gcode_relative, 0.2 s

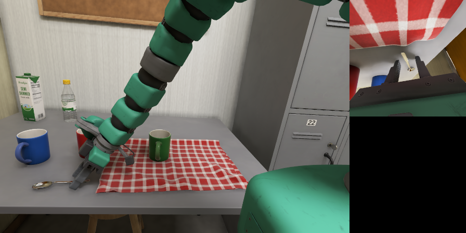R 370 524 16, -16 60 -78, -97 -26 0, 40. Camera -80 302 362, 95 -9 -31, -7 -99 8

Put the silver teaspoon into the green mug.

G91 G1 X-0.2 Y0.2 Z1.0 A0.0 B0.0 C0.5 S0.2
